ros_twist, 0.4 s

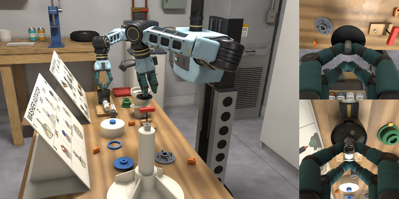R 494 -103 117, 0 21 -98, -100 -1 0, 14, tips 18 -14 130, 19 16 131, -19 6 130, -19 -5 131. L 372 319 230, -21 0 -98, 0 -100 0, 7, tips 19 10 130, 19 -14 131, -19 -7 130, -19 4 130. Base. Camera 636 1230 568, -26 -89 -37, -96 27 2

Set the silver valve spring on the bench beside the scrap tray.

right_twist: {linear: {x: 0.000, y: 0.002, z: 0.034}, angular: {x: 0.00, y: 0.00, z: 0.00}}
right_gripper: {position: 0.000}
right_thumb: {thumb_x: 0.000, thumb_y: -0.013, thumb_z: 0.004}
right_index: {index_x: 0.000, index_y: 0.021, index_z: 0.008}
right_middle: {middle_x: 0.000, middle_y: 0.020, middle_z: 0.011}
right_ring: {ring_x: 0.000, ring_y: -0.019, ring_z: 0.011}
left_twist: {linear: {x: 0.000, y: 0.000, z: 0.000}, angular: {x: 0.00, y: 0.00, z: 0.00}}
left_gripper: {position: 0.000}
left_thumb: {thumb_x: 0.000, thumb_y: 0.000, thumb_z: 0.000}
left_index: {index_x: 0.000, index_y: 0.000, index_z: 0.000}
left_middle: {middle_x: 0.000, middle_y: 0.000, middle_z: 0.000}
left_ring: {ring_x: 0.000, ring_y: 0.000, ring_z: 0.000}
cmd_vel: {linear: {x: 0.000, y: 0.000}, angular: {z: 0.000}}
